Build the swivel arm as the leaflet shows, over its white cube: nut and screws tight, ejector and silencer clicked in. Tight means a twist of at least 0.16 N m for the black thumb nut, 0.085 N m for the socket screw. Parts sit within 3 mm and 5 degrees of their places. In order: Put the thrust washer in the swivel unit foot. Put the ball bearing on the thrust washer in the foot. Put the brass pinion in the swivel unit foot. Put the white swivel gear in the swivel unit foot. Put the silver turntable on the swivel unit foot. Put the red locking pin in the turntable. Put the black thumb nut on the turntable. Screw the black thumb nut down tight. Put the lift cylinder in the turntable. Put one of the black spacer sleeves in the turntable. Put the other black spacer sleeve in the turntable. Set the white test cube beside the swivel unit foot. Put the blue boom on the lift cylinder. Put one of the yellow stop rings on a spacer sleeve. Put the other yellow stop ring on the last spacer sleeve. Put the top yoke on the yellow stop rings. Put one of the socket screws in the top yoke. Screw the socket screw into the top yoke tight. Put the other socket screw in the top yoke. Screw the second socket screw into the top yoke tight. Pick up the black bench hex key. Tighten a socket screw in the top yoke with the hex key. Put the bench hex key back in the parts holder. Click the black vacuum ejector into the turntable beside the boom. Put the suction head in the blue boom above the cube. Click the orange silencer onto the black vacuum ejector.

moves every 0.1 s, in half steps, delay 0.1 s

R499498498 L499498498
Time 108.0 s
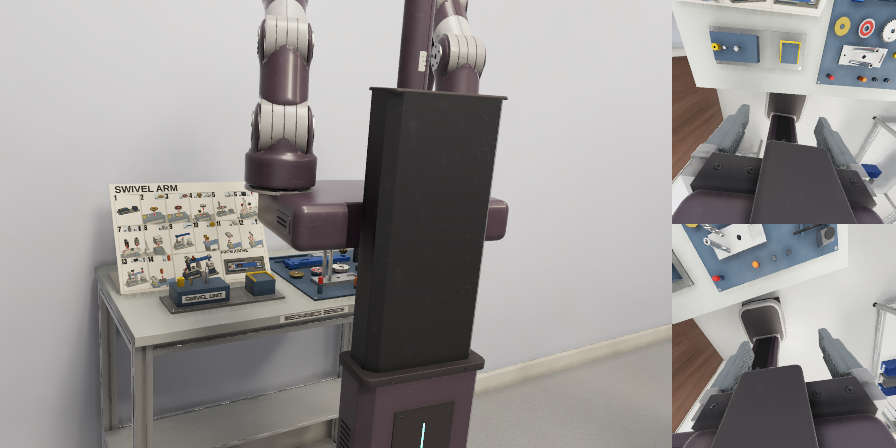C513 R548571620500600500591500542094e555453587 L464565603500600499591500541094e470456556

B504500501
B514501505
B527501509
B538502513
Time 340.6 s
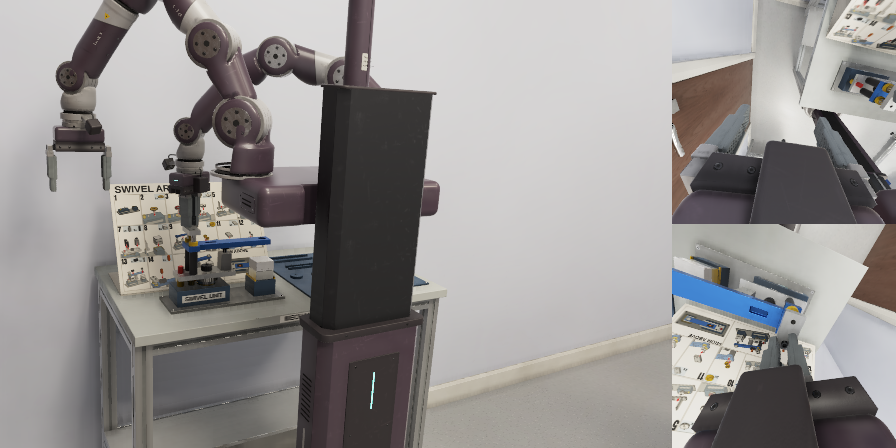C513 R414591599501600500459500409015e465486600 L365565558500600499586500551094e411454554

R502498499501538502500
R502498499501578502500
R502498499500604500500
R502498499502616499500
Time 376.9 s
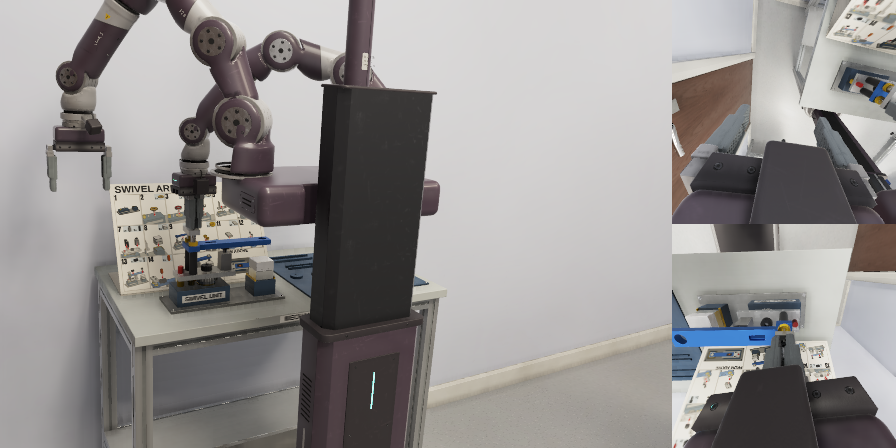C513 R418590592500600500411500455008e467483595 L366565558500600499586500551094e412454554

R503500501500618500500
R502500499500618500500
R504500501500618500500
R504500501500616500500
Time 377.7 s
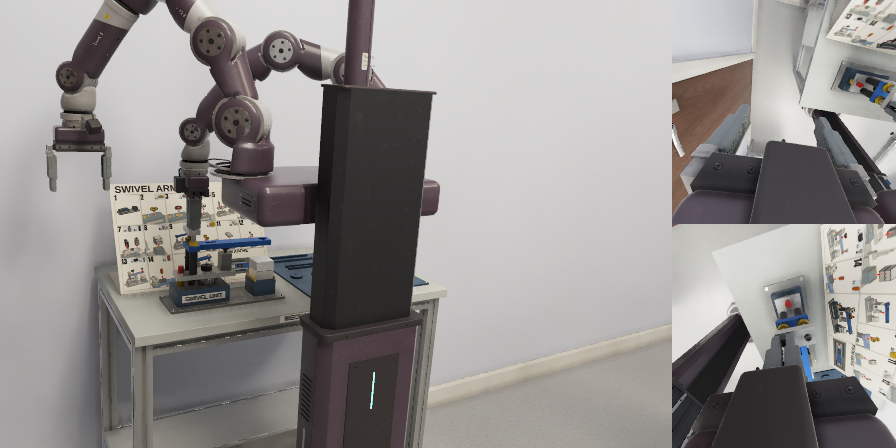C513 R418590592500600501475499597008e467483595 L365565558500600499586500551094e412454554

R503500501498618501500
R504500499500620500500
R504502499501618502500
R504500499501616502500
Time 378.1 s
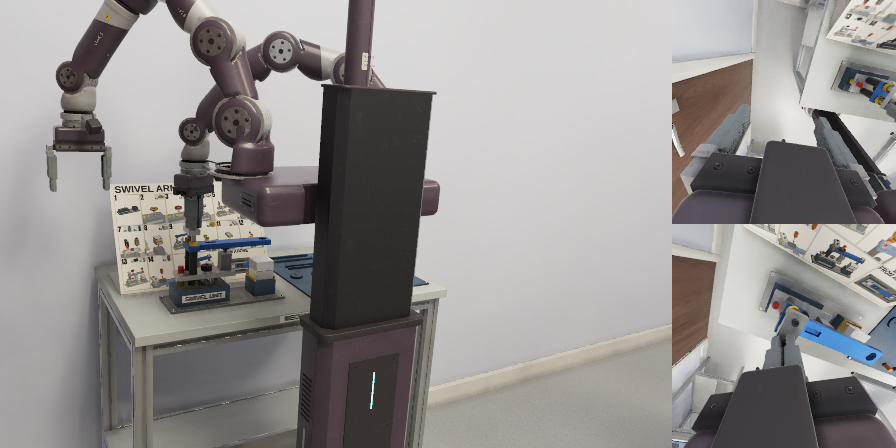C513 R418590592500600500551500586008e467484595 L366565558500600499586500551094e412454554

R504500499500618500500
R502500499500618500500
R502500499498618501500
R504500499499616503500
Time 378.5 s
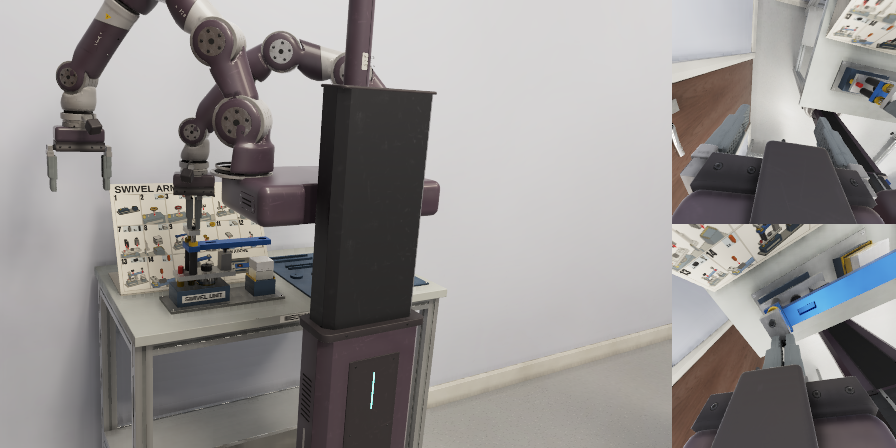C513 R418590592501600500600499503008e467484595 L366565558500600499586500551094e412454554

R504500499501618502500
R502500499500620500500
R502500499500614500500
R502500499501594502500
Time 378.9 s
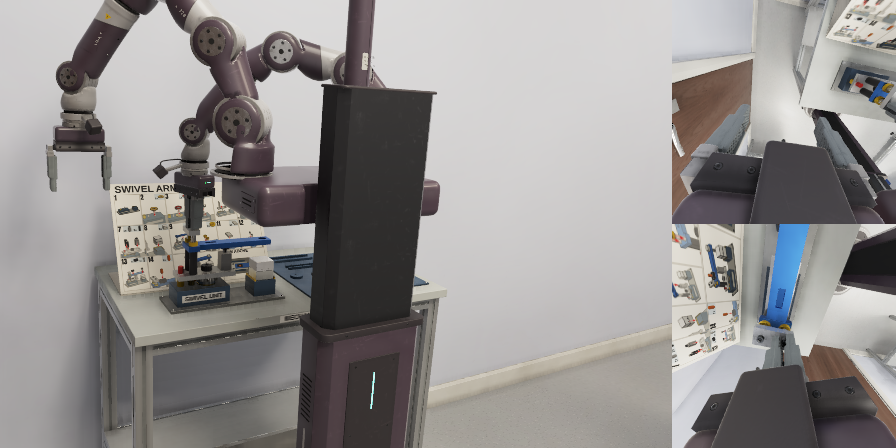C513 R418590592500600500573500432008e467484595 L366565558500600499586500551094e412454554

R504500499501568502500
R502500499500536500500
R502500499500512500500
hold
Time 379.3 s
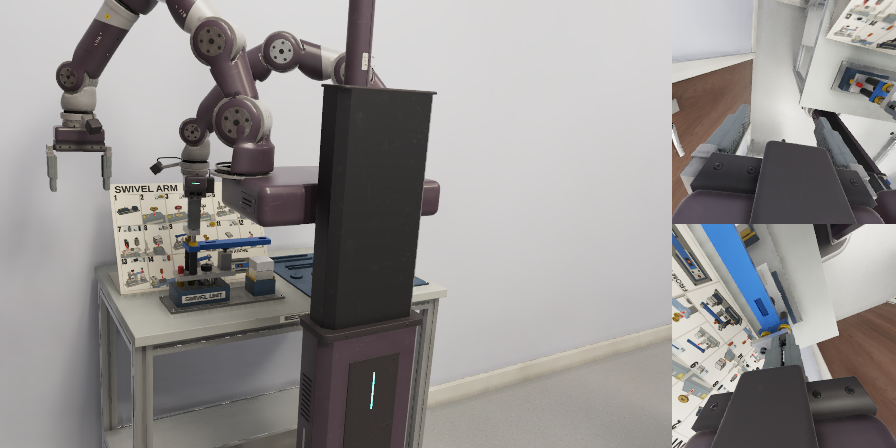C513 R418590592500600500528500404008e467484595 L366565558500600499586500551094e412454554

hold
R502500499500476500515
R502500499500448500507
R502500499500418500500
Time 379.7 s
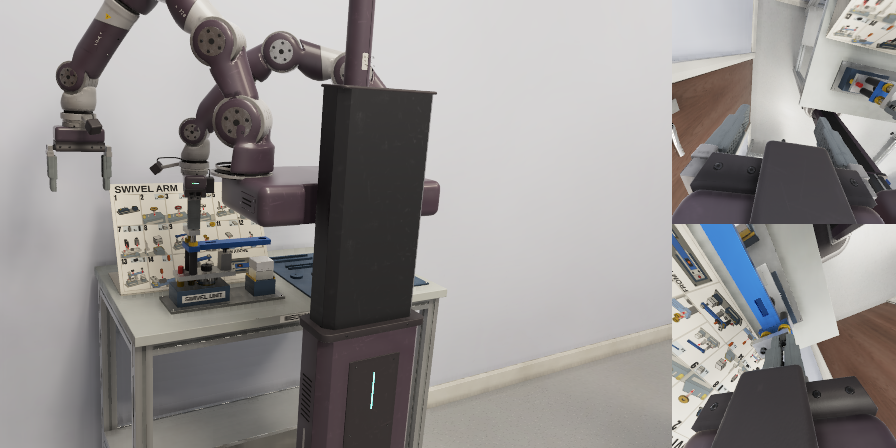C513 R418590592500600500534500406020e467484595 L366565558500600499586500551094e412454554

R503496501500394500500
R504496501500382500500
R504498499500380500500
R502498499500382500500
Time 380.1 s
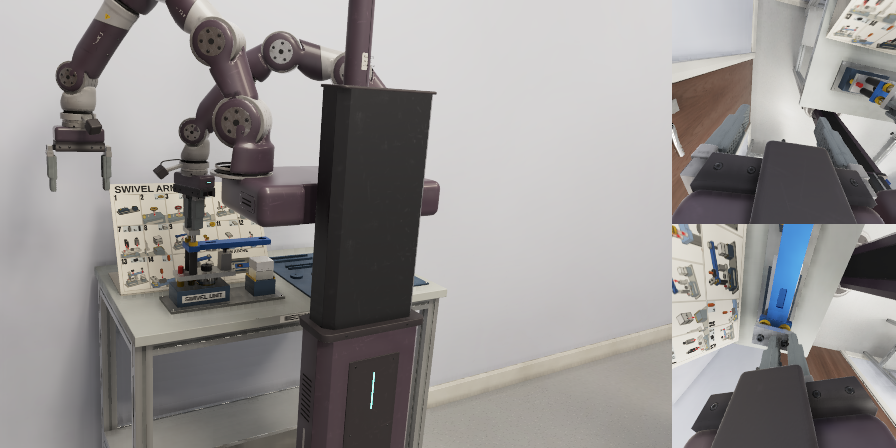C513 R418590592500600500593500464015e467484595 L366565558500600499586500551094e412454554

R502498499500382500500
R502498499500382500500
R503498501499382498500
R503498501499382498500
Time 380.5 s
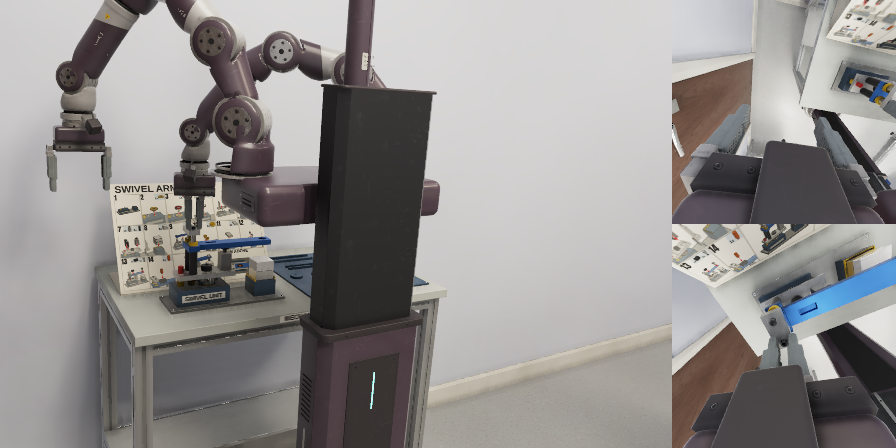C513 R418590592500600500592500540015e467484595 L365565558500600499586500551094e412454554

R502498499500382500500
R502498499500384500500
R504498499500382500500
R504498499500382500500
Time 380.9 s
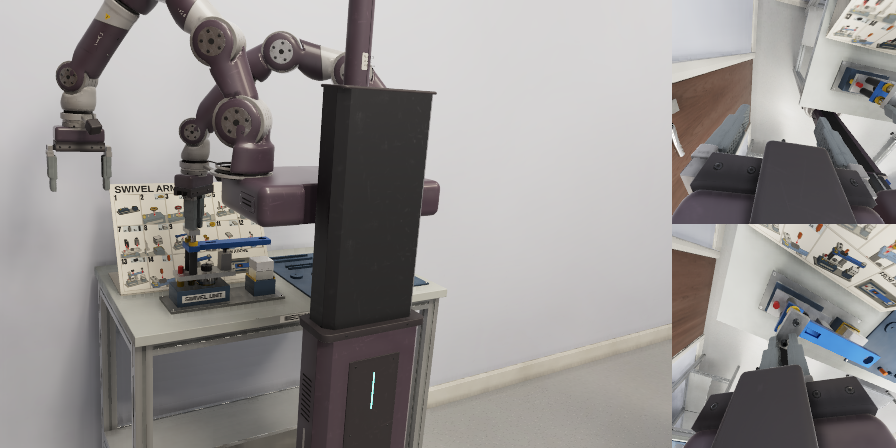C513 R418590592500600500526500597015e467484595 L366565558500600499586500551094e412454554

R502498499500382500500
R503498501500382500500
R503500501500382500500
R502500499502384499500
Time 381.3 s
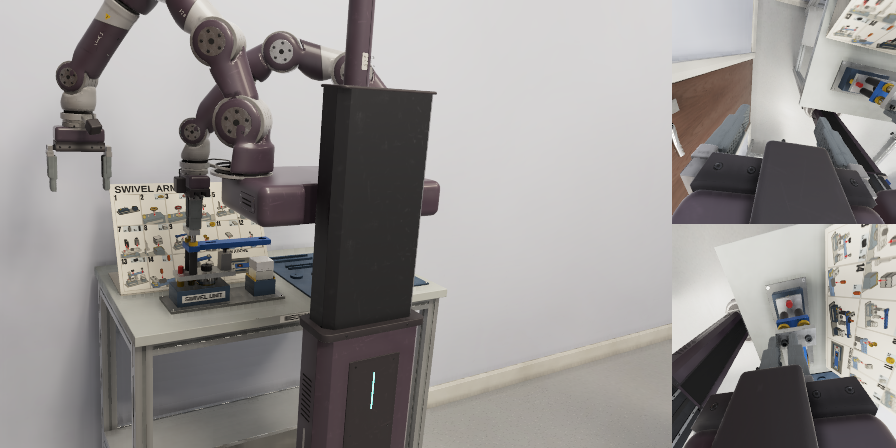C513 R418590592500600500440500580015e467484596 L366565558500600499586500551094e412454554

R502498499502382499500
R502498499500382500500
R504498499500382500500
R504498501500382500500
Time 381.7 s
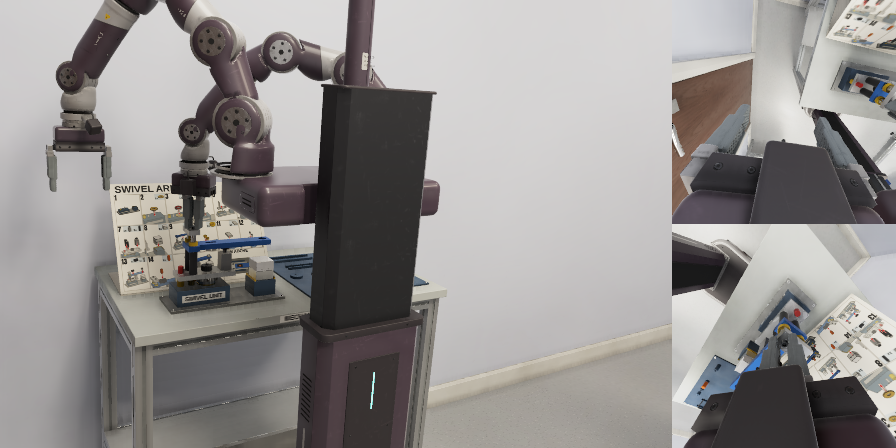C513 R418590592500600500400500504015e467484595 L365565558500600499586500551094e412454554

R503498501500384500500
R502498499500382500500
R502498499500386500500
R502498499500406500500e494496500 Le497504499
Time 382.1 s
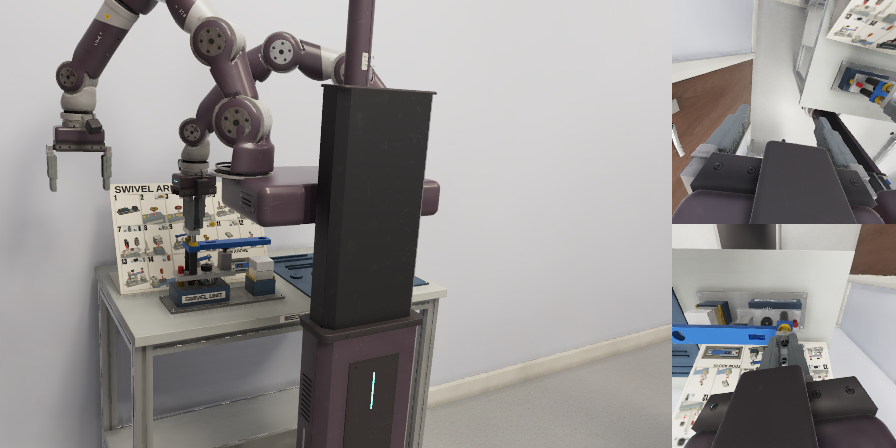C513 R418590592500600500443501418015e467484595 L366565558500600499586500551094e412454554

R502498499500436500485
R504500501500486500500
R504498501500538500500
R504500499500580500500
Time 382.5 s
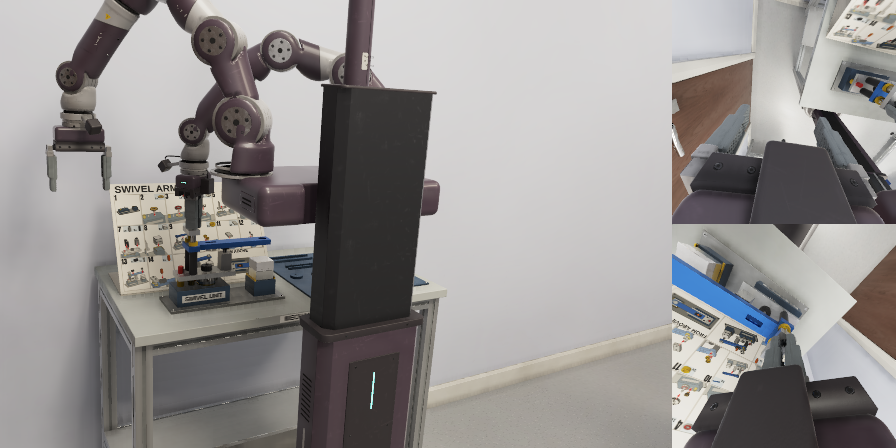C513 R418590592500600501474501403009e467483595 L365565558500600499586500551094e412455554

R504500499500606500500
R504500499501616502500
R504500499501618502500
R504500499500618500500
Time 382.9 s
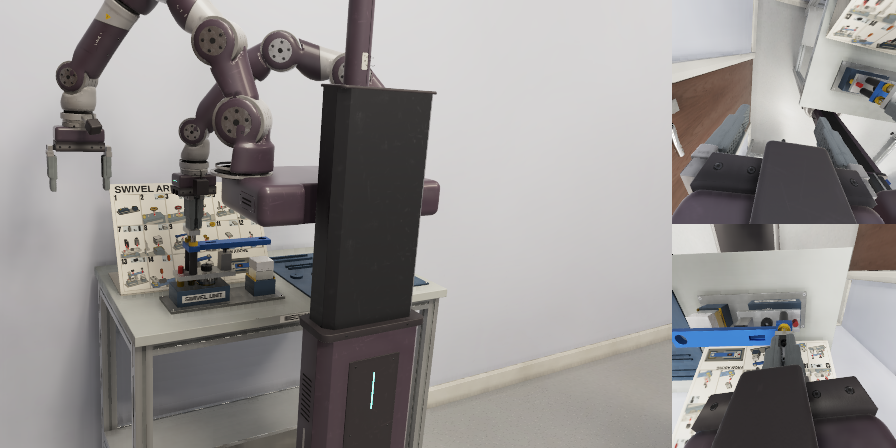C513 R418590592500600501411500454009e467483595 L365565558500600499586500551094e412455554

R502500499498618501500
R502500499498616501500
R502500499500618500500
R504500499500618500500
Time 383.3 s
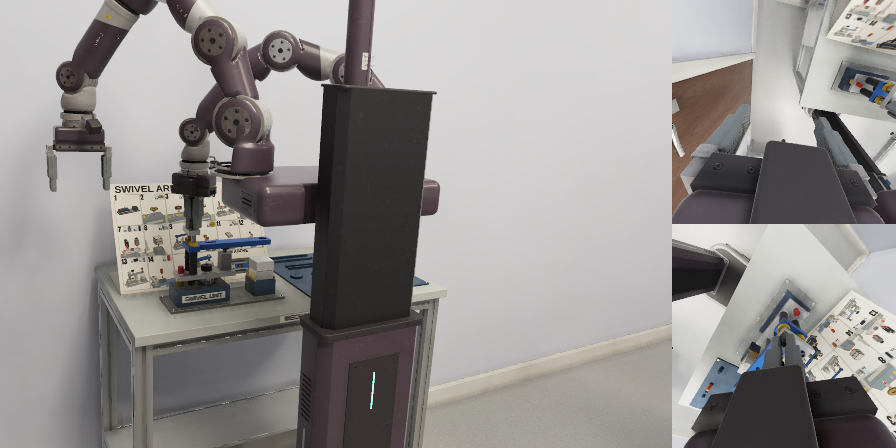C513 R418590592500600500405500530009e467483595 L366565558500600499586500551094e412455554

R504500499501618502500
R502500499501618502500
R503500501500618500500
R503500501500616500500
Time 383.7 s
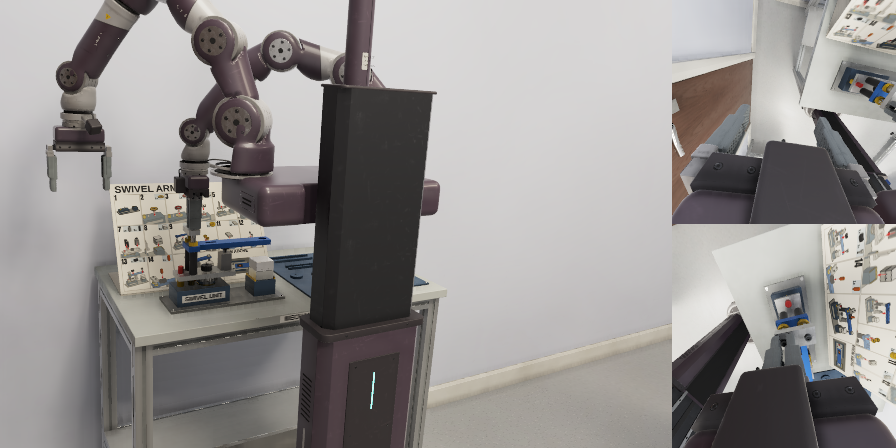C513 R418590592500600501465499594009e467483595 L366565558500600499586500551094e412455554

R502500499501616502500
R504500499501618502500
R503500501501618502500
R503500501498618501500
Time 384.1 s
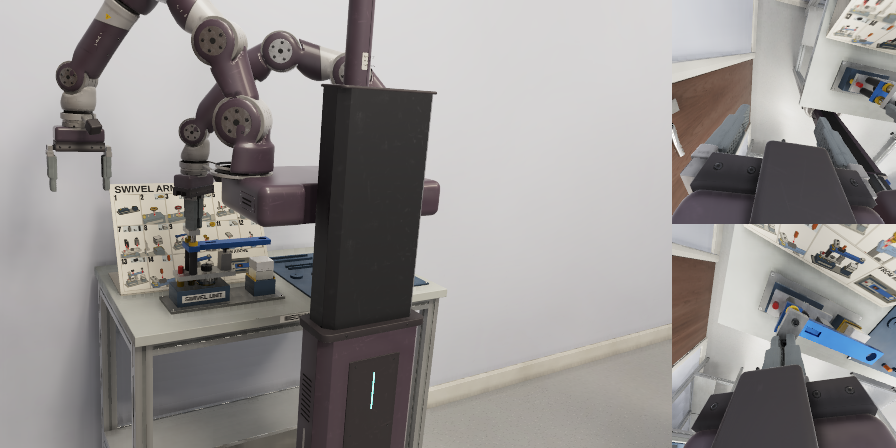C513 R418590592500600501560499580009e467483595 L366565558500600499586500551094e412455554

R504500499498616501500
R504500499501618502500
R502500499501618502500
R503500501500618500500
